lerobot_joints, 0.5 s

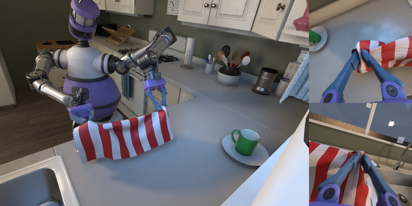R joints 83 -23 -90 43 -34 -28 -64, 640 313 1105, 73 66 17, 67 -74 0, 3. L joints -1 127 -2 106 89 -56 66, 489 555 1109, 50 40 -77, 63 -78 0, 5. Torso joints 189. Camera 1100 587 1471, -87 -9 -49, -14 99 7
{"right_j1.pos": 82.6, "right_j2.pos": -23.4, "right_j3.pos": -89.9, "right_j4.pos": 43.1, "right_j5.pos": -34.4, "right_j6.pos": -27.7, "right_j7.pos": -64.0, "right_grip.pos": 3, "left_j1.pos": -1.0, "left_j2.pos": 127.5, "left_j3.pos": -1.6, "left_j4.pos": 106.5, "left_j5.pos": 89.0, "left_j6.pos": -56.3, "left_j7.pos": 66.4, "left_grip.pos": 5, "t1.pos": 188.6}

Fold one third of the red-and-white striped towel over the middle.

{"right_j1.pos": 82.7, "right_j2.pos": -23.3, "right_j3.pos": -90.0, "right_j4.pos": 43.1, "right_j5.pos": -34.0, "right_j6.pos": -27.9, "right_j7.pos": -64.4, "right_grip.pos": 0, "left_j1.pos": -1.1, "left_j2.pos": 127.5, "left_j3.pos": -1.7, "left_j4.pos": 106.4, "left_j5.pos": 89.0, "left_j6.pos": -56.5, "left_j7.pos": 66.3, "left_grip.pos": 6, "t1.pos": 188.6}
